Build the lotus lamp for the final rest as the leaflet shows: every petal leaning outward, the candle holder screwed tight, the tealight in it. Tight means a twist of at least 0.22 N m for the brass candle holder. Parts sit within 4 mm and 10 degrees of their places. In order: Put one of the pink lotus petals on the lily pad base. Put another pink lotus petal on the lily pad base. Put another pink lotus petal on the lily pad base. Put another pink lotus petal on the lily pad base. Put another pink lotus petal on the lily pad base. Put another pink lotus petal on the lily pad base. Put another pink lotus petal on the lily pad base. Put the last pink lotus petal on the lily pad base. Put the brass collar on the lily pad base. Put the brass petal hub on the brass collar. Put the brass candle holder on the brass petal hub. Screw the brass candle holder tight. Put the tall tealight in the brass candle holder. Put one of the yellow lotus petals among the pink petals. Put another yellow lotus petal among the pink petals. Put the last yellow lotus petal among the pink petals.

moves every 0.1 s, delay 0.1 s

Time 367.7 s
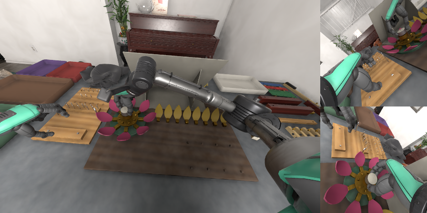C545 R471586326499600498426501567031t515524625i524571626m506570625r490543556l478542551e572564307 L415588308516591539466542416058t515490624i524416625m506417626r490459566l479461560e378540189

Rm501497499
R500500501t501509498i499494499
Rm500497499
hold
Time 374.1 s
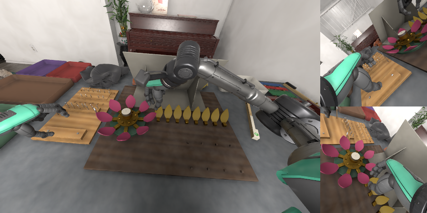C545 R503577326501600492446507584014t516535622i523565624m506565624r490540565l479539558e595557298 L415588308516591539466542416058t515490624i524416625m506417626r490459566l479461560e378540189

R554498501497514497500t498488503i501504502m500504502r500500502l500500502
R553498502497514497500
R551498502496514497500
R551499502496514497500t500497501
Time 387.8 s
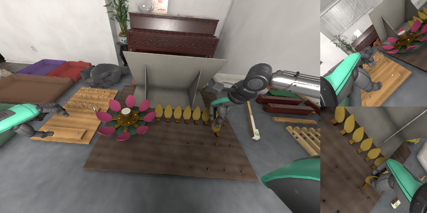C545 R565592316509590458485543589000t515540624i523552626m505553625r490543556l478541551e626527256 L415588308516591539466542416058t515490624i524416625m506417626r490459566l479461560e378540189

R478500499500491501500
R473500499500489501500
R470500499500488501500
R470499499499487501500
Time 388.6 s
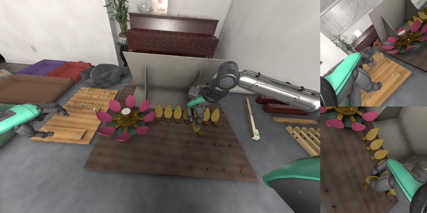C545 R542592316521590462456543579000t515540624i523552626m505553625r490543556l478541551e619545275 L414588308515591539466542416058t515490624i524416625m506417626r490459566l479461560e378540189

R469498497499487501500e479520525
R469497498500488501500
R471495499500488501500
R473492500500487500500
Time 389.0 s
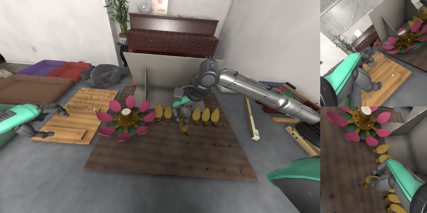C545 R527591315528590467440543567000t515540624i523552625m505553625r490543556l478541551e607555289 L414588308516591539466542416058t515490624i524416625m506417626r490459566l479461560e378540189

R474488501500487500500
R475486501500488500500
R476486500500488501500
R476486500500487501500
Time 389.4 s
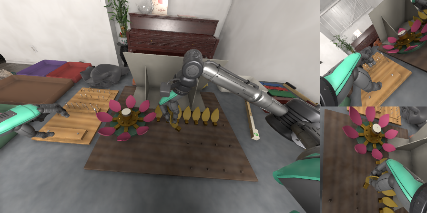C545 R518586316533590472430544556000t515540624i523552625m505553625r490543556l478541551e599557296 L415588308516591539466542416058t515490624i524416625m506417626r490459566l479461560e378540189

R476486500500487500500
R476487501500488500500
R477488501500488500500
R477488501500488500500e477490513
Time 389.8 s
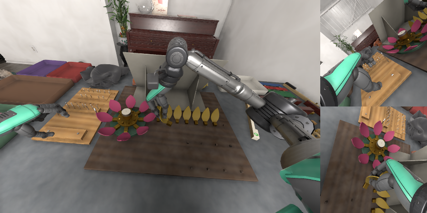C545 R507581316538590478420543542000t515540624i523552625m505553625r490543556l478541551e587558303 L415588308516591539466542416058t515490624i524416625m506417626r490459566l479461560e378540189

R477491501500487500500e480486512
R477495501500487501500e479490510
R477497501500488501500
R477498501500488500500
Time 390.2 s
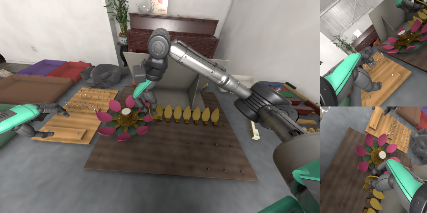C545 R496577317541590487413543524000t515540624i523552625m505553625r490543556l478541551e575553309 L415588308516591539466542416058t515490624i524416625m506417626r490459566l479461560e378540189

R476499501501488500500t503532483i496480490
R476499501501487501500
R477498501500487501500
R477498502500488500500
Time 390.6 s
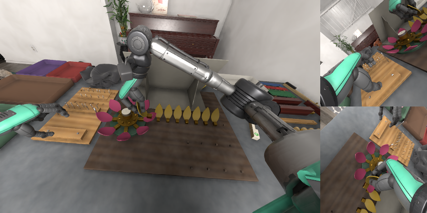C545 R486576318543590495410543507000t515540624i523552625m505553625r490543556l478541551e564552311 L415588308516591539466542416058t515490624i524416625m506417626r490459566l479461560e378540189

R477499502500488500500
R477499502500488500500
R476499502501488501500
R473500501501488501500
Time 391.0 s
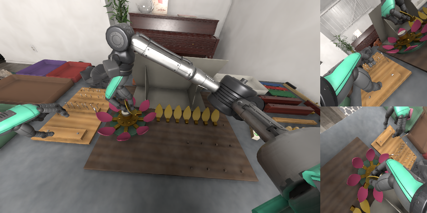C545 R477576320544590502410544492000t515540624i523552625m505553625r490543556l478541551e556551312 L415588308516591539466542416058t515490624i524416625m506417626r490459566l479461560e378540189

R471500501500489500500
R470499500500490500500e473486499
R470499499500490501500e475481498
R471500500501490501500
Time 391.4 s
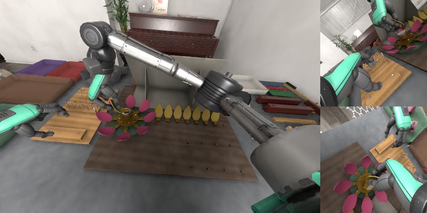C545 R464576320543590509413544477000t515540624i523552625m505553625r490543556l478541551e544547312 L415588308516591539466542416058t515490624i524416625m506417626r490459566l479461560e378540189

R476505499501492501500
R482512499500494500500
R491518500500496500500
R497523500
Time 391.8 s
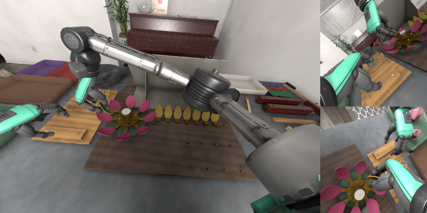C545 R454580321542590514416544468000t515540624i523552625m505553625r490543556l478541551e533545310 L415588308516591539466542416058t515490624i524416625m506417626r490459566l479461560e378540189

R501520500
R502512500
R502505500
hold
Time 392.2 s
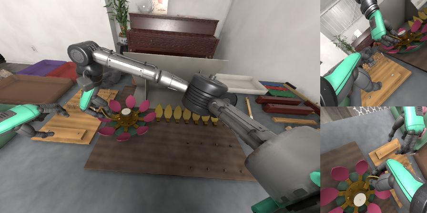C545 R454587321541590514416544467000t515540624i522552625m505553625r490543556l478541551e534549309 L415588308516591539466542416058t515490624i524416625m506417626r490459566l479461560e378540189

R500500500
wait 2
R501499500
R501498500
R502499501
hold
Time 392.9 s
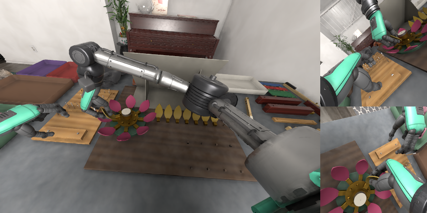C545 R455587321541590514416543467000t515540624i522552625m505553625r490543556l478541551e534549309 L415588308516591539466542416058t515490624i524416625m506417626r490459566l479461560e378540189

hold
hold
R501500500
R502501499
hold
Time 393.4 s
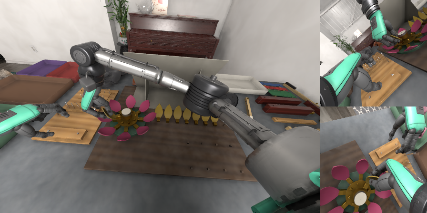C545 R455588321541590514416543467000t515540624i522552625m505553625r490543556l478541551e535550310 L415588308516591539466542416058t515490624i524416625m506417626r490459566l479461560e378540189

R500501500
R500502500
R500502499
R501502499
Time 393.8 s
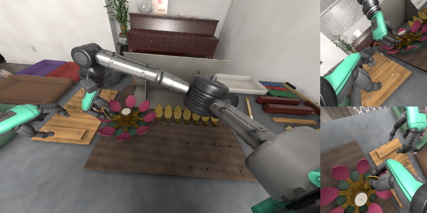C545 R456588321541590514416543467000t515540624i522552625m505553625r490543556l478541551e535550310 L415588308516591539466542416058t515490624i524416625m506417626r490459566l479461560e378540189

hold
hold
hold
R500502500
R500503500
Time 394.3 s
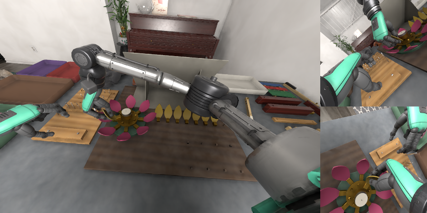C545 R456589321541590514416543467000t514540624i522552625m505553625r490543556l478541551e535550310 L415588308516591539466542416058t515490624i524416625m506417626r490459566l479461560e378540189

R500504500
R501504500
R500502499
R500502499
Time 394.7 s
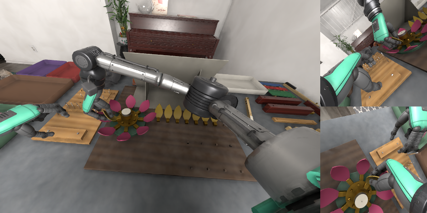C545 R455590321541590514416543467000t514540624i522552625m505553625r490543556l478541551e535551309 L415588308516591539466542416058t515490624i524416625m506417626r490459566l479461560e378540189

R500502499
hold
hold
Rt501517494i498489496m500491496
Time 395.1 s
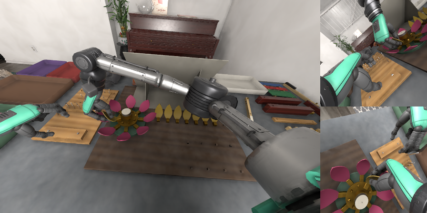C545 R455591321541590514416543467000t514540624i522552625m505553625r490543556l478541551e535551309 L415588308516591539466542416058t515490624i524416625m506417626r490459566l479461560e378540189

R501500500t501500500i500499500m500499500
Rt500499500i500501500m500501500
Rt500499500i500502500m500502500
Rt500499499i500502499m500502499
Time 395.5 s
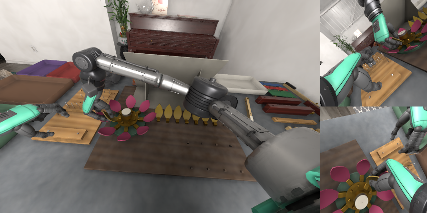C545 R455591320541590514416543467001t514538624i523553626m506554626r490543556l478541551e535551309 L415588308516591539466542416058t515490624i524416625m506417626r490459566l479461560e378540189

Rt500498499i500503499m500502499
Rt500492500i500509500m500508500r500498504l500499503
R500499500t500491500i500510500m500509500r500499503
Rt501494501m500507501r500498506l501498506
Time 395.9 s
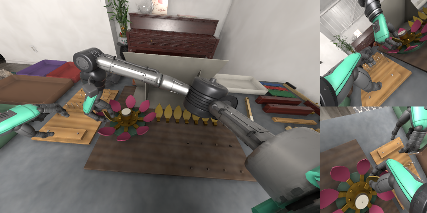C545 R455591320541590514416543467012t514533624i523560625m506560625r490542558l478541552e535551309 L415588308516591539466542416058t515490624i524416625m506417626r490459566l479461560e378540189

Ri501503500r500499504l501499504
hold
Rr500500502l500500502
Rr500500502
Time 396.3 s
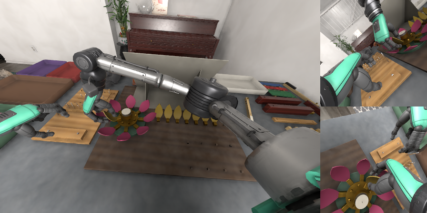C545 R455591321541590514416543467021t515528624i524565625m506565626r490541564l478539558e535551309 L415588308516591539466542416058t515490624i524416625m506417626r490459566l479461560e378540189

Rr500500502l500500502
Rr500500502
Rr500500502
hold
R499497499500500501500
R497492499499501504500
R496485499498501507500
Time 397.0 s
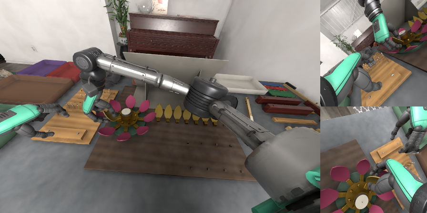C545 R455591320541590514416543467021t515528624i524565625m506565626r490541566l478539559e535551309 L415588308516591539466542416058t515490624i524416625m506417626r490459566l479461560e378540189

R495479499497501511500e510497504
R495476498497501511500
R496476498497500509500
R496480498498500507500
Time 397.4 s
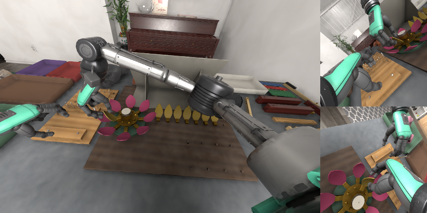C545 R452581319526596510410528467021t515528624i524565625m506565626r490541566l478539559e539550311 L415588308516591539466542416058t515490624i524416625m506417626r490459566l479461560e378540189

R498486499
R499493500499500501500
hold
hold
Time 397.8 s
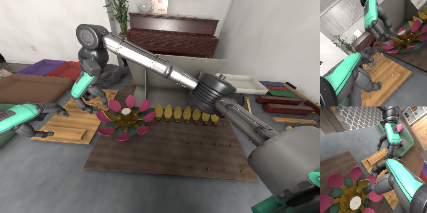C545 R451576319522597508409523467021t515528624i524565625m506565626r490541566l478539559e539549311 L415588308516591539466542416058t515490624i524416625m506417626r490459566l479461560e378540189

hold
R507498500500504500500t500499500i500501500m501502500
R514496500500509500500
R522493501500514500500
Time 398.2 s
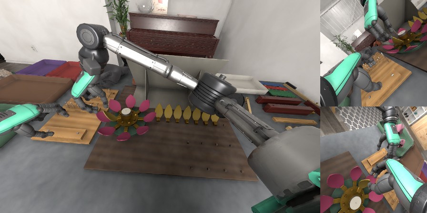C545 R453576319522597507407523471022t515528624i524565625m506566626r490541566l478539559e543549311 L415588308516591539466542416058t515490624i524416625m506417626r490459566l479461560e378540189

R527492501500517500500
R530494500500518500500
R530497500500519500500
R531500500499519499500
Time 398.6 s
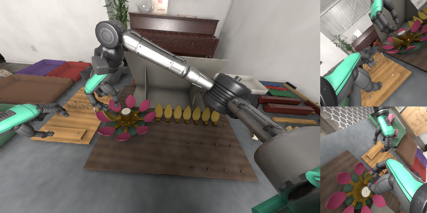C545 R463573319523597503403523492023t515528624i524566625m507567626r490541566l478539559e553550312 L415588308516591539466542416058t515490624i524416625m506417626r490459566l479461560e378540189

R532502501499519499500e533500497
R531502502500519500500e533499496
R530501503500519500500
R529500502500518499500
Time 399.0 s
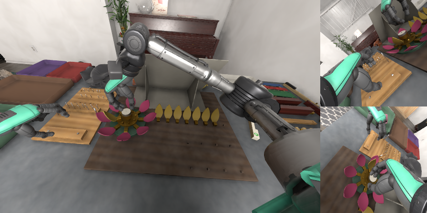C545 R477574320522597496405523520023t515528624i524566625m507567626r490541566l478539559e567551311 L415588308516591539466542416058t515490624i524416625m506417626r490459566l479461560e378540189

R529498502500518499500
R529499502500519500500
R530500502499519500500
R531500502499519499500
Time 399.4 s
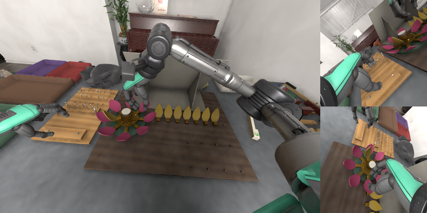C545 R489574320520597490414522546023t515528624i524566625m507567626r490541566l478539559e580551308 L415588308516591539466542416058t515490624i524416625m506417626r490459566l479461560e378540189

R532500502500519499500
R535500503500519500500
R540502504500518500500
R543504505500518499500
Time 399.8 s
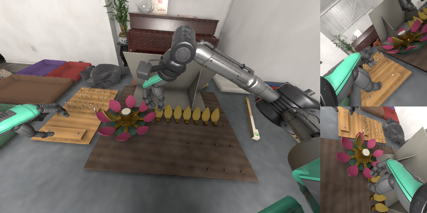C545 R504574321516597484431523569023t515528624i524566625m507567626r490541566l478539559e592550302 L415588308516591539466542416058t515490624i524416625m506417626r490459566l479461560e378540189

R544505505500519499500e536490473
R544504506499519500500e534487471
R543503507499519500500e530488470
R543503507500519499500e527488469
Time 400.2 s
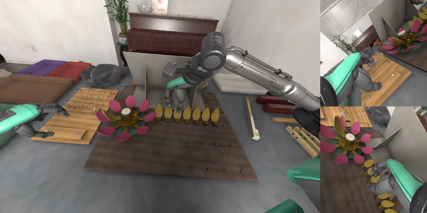C545 R522576323511597480453523585023t515528624i524566625m507567626r490541566l478539559e608546290 L415588308516591539466542416058t515490624i524416625m506417626r490459566l479461560e378540189

R543503506500518499500
R544504506500518499500
R544503508500518500500
R544504511500517500500
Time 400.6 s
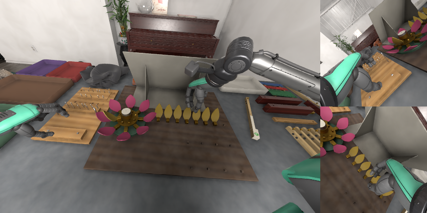C545 R543578326504597477482523596023t515528624i524566625m507567626r490541566l478539559e621539271 L415588308516591539466542416058t515490624i524416625m506417626r490459566l479461560e378540189

R545504513500514500500
R546504517500510499500
R546504521500507499500
R542507520500505500500
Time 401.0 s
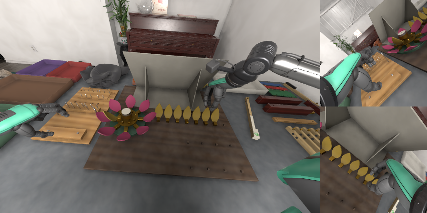C545 R561579331500597477499523597023t515528624i524566625m507567626r490541566l478539559e625534262 L415588308516591539466542416058t515490624i524416625m506417626r490459566l479461560e378540189

R535510517500504500500
R520512512
R507512508501501499500
R501508504
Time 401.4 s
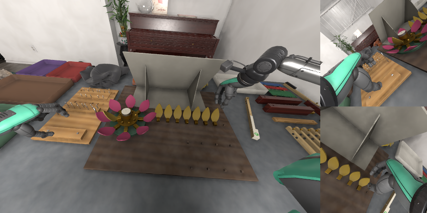C545 R575583338499597476505524597023t515528624i524566625m507567626r490541566l478539559e626531257 L415588308516591539466542416058t515490624i524416625m506417626r490459566l479461560e378540189

hold
hold
hold
R499503499499500500500
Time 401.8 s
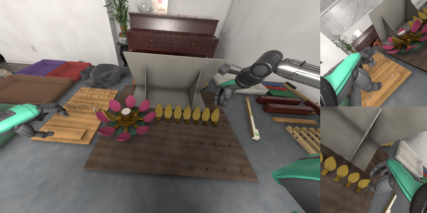C545 R575585339499597477505523597023t515528624i524566625m507567626r490541566l478539559e626532258 L415588308516591539466542416058t515490624i524416625m506417626r490459566l479461560e378540189

R499507498
R499512497497500500500
R499516497495500501500
R499518497492500501500
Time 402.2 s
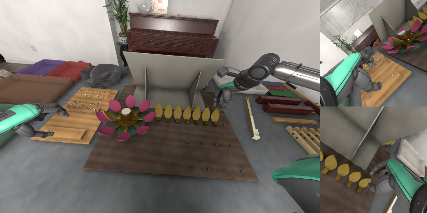C545 R575588339499597475505525597023t515528624i524566625m507567626r490541566l478539559e626532259 L415588308516591539466542416058t515490624i524416625m506417626r490459566l479461560e378540189

R499517496490500500500
R500515495490500500500
R501513495491499501500
R500510495493500501500
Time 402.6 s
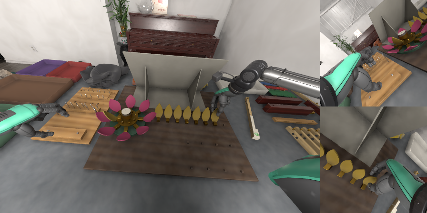C545 R575596336498592460505540592023t515528624i524566625m507567626r490541566l478539559e624536264 L415588308516591539466542416058t515490624i524416625m506417626r490459566l479461560e378540189

R500506497496500500500
hold
R500500499
hold
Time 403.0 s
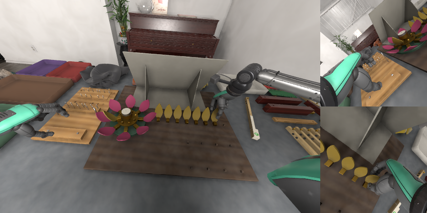C545 R575599335498589455504545589023t515528624i524566625m507567626r490541566l478539559e624536265 L415588308516591539466542416058t515490624i524416625m506417626r490459566l479461560e378540189

hold
R500500501
R500500502
hold
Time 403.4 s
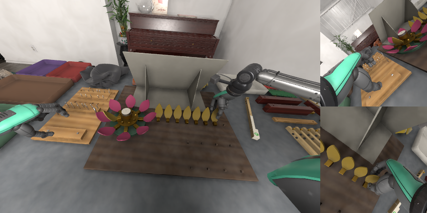C545 R575599335498590456504545589023t515528624i524566625m507567626r490541566l478539559e624537265 L415588308516591539466542416058t515490624i524416625m506417626r490459566l479461560e378540189

R500499501
hold
hold
Rt500503500i500497500m500496500
Rt500506500i500495500m500494500
